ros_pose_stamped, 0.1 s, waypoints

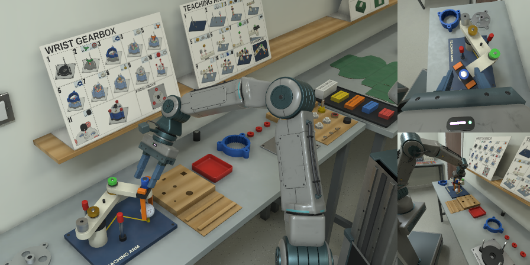R 368 -400 180, 51 29 -81, 51 -86 1, 51. Base. Camera 473 632 989, -21 -82 -54, -97 25 0
pose: {position: {x: 0.3685, y: -0.3999, z: 0.1797}, orientation: {x: -0.918, y: -0.251, z: -0.297, w: 0.076}}
gripper: {position: 0.0507}
base: {forward: 0.0000, left: 0.0000, turn_left: 0.000}

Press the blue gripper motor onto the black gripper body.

pose: {position: {x: 0.3686, y: -0.3999, z: 0.1807}, orientation: {x: -0.918, y: -0.251, z: -0.297, w: 0.075}}
gripper: {position: 0.0522}
